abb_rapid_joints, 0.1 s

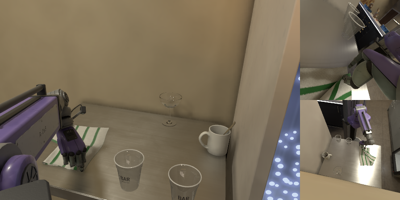R joints 20 80 18 -18 -110 146, 416 -202 21, 4 1 -100, -98 -21 -5, 10, tips 15 27 122, 15 67 123, 6 36 87, -9 32 78, -18 32 70. Torso joints 709. Camera -254 -112 526, 81 -44 -38, -47 -88 2
MoveAbsJ [19.9,80.4,17.6,-18.4,-109.6,146.0], vmax, fine, tool0;
g_MoveTo 10.1;
Set_thumb [15.0,26.8,121.9];
Set_index [15.1,67.5,122.7];
Set_middle [6.3,36.3,87.0];
Set_ring [-9.0,31.5,78.3];
Set_little [-18.2,32.4,70.2];
Set_torso [709.2];

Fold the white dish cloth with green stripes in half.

MoveAbsJ [21.4,80.7,10.9,-19.9,-110.1,144.2], vmax, fine, tool0;
g_MoveTo 9.9;
Set_thumb [14.9,27.5,122.0];
Set_index [15.1,67.7,122.7];
Set_middle [6.4,36.7,86.4];
Set_ring [-9.2,31.5,78.0];
Set_little [-18.3,32.5,69.8];
